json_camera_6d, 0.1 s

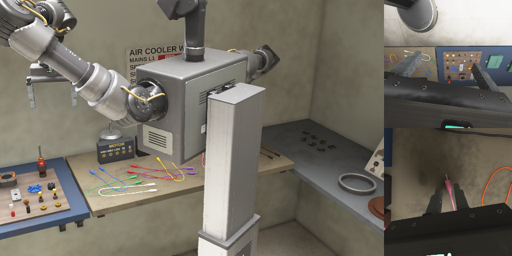R 206 87 2181, 9 84 54, 83 23 -51, 26. L -425 -77 1344, -2 92 39, -97 7 -22, 110. Base. Camera 969, 2 -92 -39
{"right": {"position": [0.206, 0.087, 2.181], "rotation": [0.554, -0.494, 0.670, 0.827, 0.235, -0.510], "gripper": 0.026}, "left": {"position": [-0.425, -0.077, 1.344], "rotation": [0.224, 0.386, -0.895, -0.974, 0.066, -0.215], "gripper": 0.110}, "base": [0.000, 0.000, 0.000]}

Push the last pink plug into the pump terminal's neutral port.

{"right": {"position": [0.207, 0.107, 2.189], "rotation": [0.553, -0.496, 0.669, 0.828, 0.237, -0.509], "gripper": 0.026}, "left": {"position": [-0.425, -0.077, 1.343], "rotation": [0.224, 0.385, -0.895, -0.974, 0.066, -0.215], "gripper": 0.110}, "base": [0.000, 0.000, 0.000]}
